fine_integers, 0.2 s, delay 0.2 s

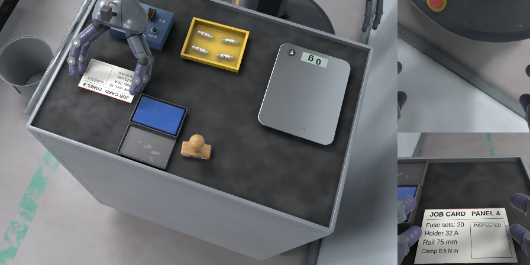R 302 -743 992, 57 -55 -61, -70 -72 0, 117, tips 22 -68 176, 22 68 176, -22 71 175, -22 -68 176. L 132 307 435, 9 0 -100, -97 21 -9, 151, tips 22 87 176, 22 -87 176, -22 -87 176, -22 87 176. Camera 770 -780 1821, -30 18 -94, 44 90 3
30229,-74338,99219,23659,-9591,11726,11699,2211,-6827,17576,2211,6792,17573,-2211,7086,17542,-2211,-6760,17564,13229,30672,43549,-19261,23925,-946,15130,2211,8736,17600,2211,-8723,17605,-2211,-8723,17605,-2211,8724,17605

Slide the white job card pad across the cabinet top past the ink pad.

30535,-74765,98816,23645,-9617,11772,11713,2211,-6876,17572,2211,6818,17543,-2211,6230,17678,-2211,-6023,17661,13245,30622,43594,-19262,23919,-921,15130,2211,8736,17600,2211,-8723,17605,-2211,-8723,17605,-2211,8724,17605
